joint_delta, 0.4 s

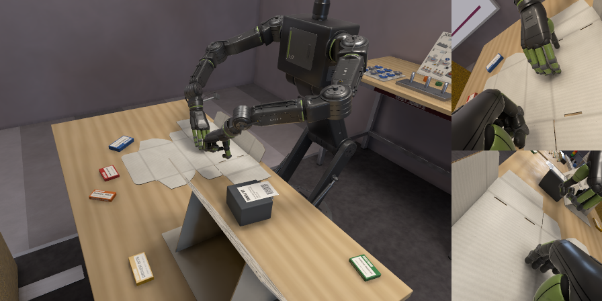R joints 65 31 -89 73 102 -43 -53, 514 -77 17, 3 1 -100, 17 99 1, 79, tips 14 0 124, 21 94 125, 4 93 125, -12 95 122, -28 96 106. L joints 73 37 -91 76 100 -42 -38, 557 128 75, 3 0 -100, -41 91 -1, 7, tips 16 -15 107, 20 -31 83, 6 -44 74, -10 -40 67, -21 -39 60. Torso joints 471. Base. Camera 1045 998 729, -44 -72 -53, -87 50 3

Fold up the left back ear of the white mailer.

R469500505482517510469504t515500500i500500500m498507501r500500500 L459426546317593379251499t499500500i500499501m500500499r500500499l500500500 B500500500
